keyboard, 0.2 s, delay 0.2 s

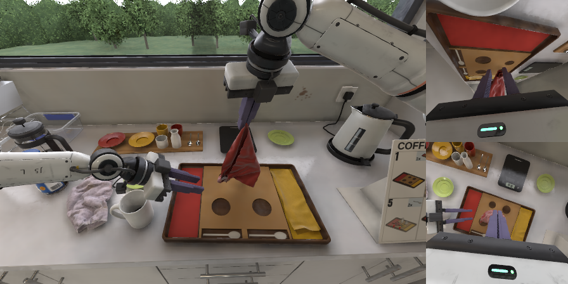R 80 241 374, -6 94 34, 98 0 18, 2. L -51 436 325, 72 65 27, -35 0 94, 32. Base. Head -3 39. Camera 533, 0 63 78, 100 0 0

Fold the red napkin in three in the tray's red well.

R> x1
